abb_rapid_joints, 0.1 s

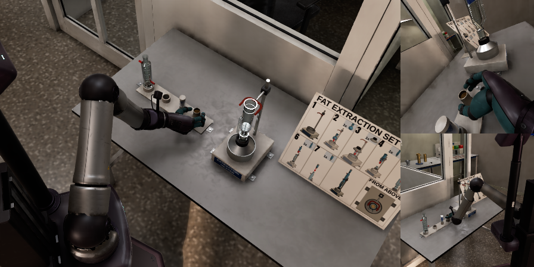R joints -69 59 -9 96 80 -53 47, 492 429 61, 69 55 -46, 62 -78 0, 40, tips 15 20 124, 23 75 125, 6 75 125, -10 40 66, -21 39 60. Torso joints 524. Camera 186 -461 1313, 20 53 -83, 95 -30 3
MoveAbsJ [-68.8,59.2,-9.0,95.6,80.5,-53.3,47.3], vmax, fine, tool0;
g_MoveTo 40.2;
Set_thumb [15.3,19.7,123.9];
Set_index [23.4,74.5,125.4];
Set_middle [5.9,75.3,124.8];
Set_ring [-10.1,40.1,65.8];
Set_little [-21.5,39.4,59.7];
Set_torso [524.5];

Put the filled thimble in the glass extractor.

MoveAbsJ [-68.7,59.4,-9.0,95.3,80.4,-53.2,47.2], vmax, fine, tool0;
g_MoveTo 41.5;
Set_thumb [15.4,18.2,123.9];
Set_index [23.5,74.8,125.4];
Set_middle [5.8,75.6,124.9];
Set_ring [-10.1,39.8,65.9];
Set_little [-20.9,39.4,59.7];
